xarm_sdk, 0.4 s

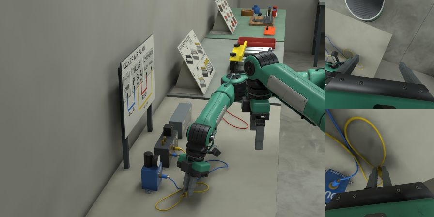R 651 122 37, 19 19 -96, -71 70 0, 12. L 455 299 345, 0 0 -100, 0 100 0, 110. Base. Camera 632 1483 936, 7 -92 -39, -100 -7 -2
right.set_servo_cartesian([650.7, 122.1, 37.0, 180.0, 15.4, -134.7])
right.set_gripper_position(96)
left.set_servo_cartesian([454.9, 298.8, 345.3, -180.0, -0.2, -179.9])
left.set_gripper_position(850)
base.move(0.0, 0.0, 0.0)

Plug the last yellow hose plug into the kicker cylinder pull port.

right.set_servo_cartesian([650.4, 122.4, 60.5, 179.9, 15.4, -134.7])
right.set_gripper_position(3)
left.set_servo_cartesian([454.6, 298.7, 345.4, -180.0, -0.1, -179.9])
